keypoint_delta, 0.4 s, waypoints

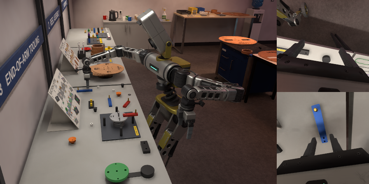R -399 827 1822, -1 100 0, -18 0 98, 42. L 247 689 1012, 0 100 0, 19 0 -98, 110. Base. Camera 877, 1 43 90, 100 -2 0

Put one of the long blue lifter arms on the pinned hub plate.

R500536500 L500500500 B500500500
